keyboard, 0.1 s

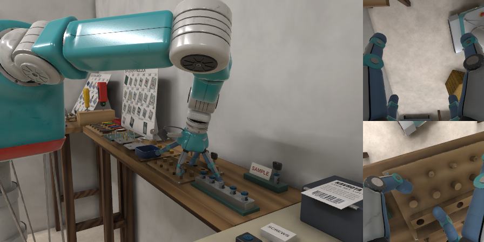R 13 278 791, -19 96 22, 46 -11 88, 44, tips 0 -29 111, 96 0 108, 0 29 111, -98 0 107. L -713 58 1272, 0 100 0, 96 0 -26, 126, tips 0 73 123, 73 0 123, 0 -73 123, -73 0 123. Base. Camera 294, 0 18 98, 100 0 0

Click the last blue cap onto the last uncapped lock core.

R> w6
